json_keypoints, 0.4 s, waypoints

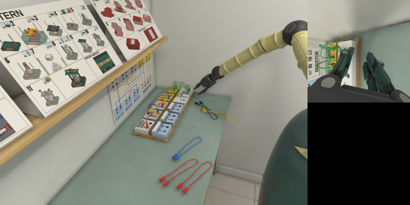R 939 -512 898, 65 0 -76, -76 -9 -64, 36. Base. Camera 14 616 1647, 69 -52 -51, -63 -77 -6
{"arm": {"points": [862.0, -512.5, 990.0, 960.9, -509.6, 916.5, 918.1, -514.6, 880.3]}, "base": [0.0, 0.0, 0.000]}

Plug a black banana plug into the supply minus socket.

{"arm": {"points": [861.7, -493.3, 980.8, 938.2, -516.5, 887.0, 896.0, -488.5, 862.6]}}
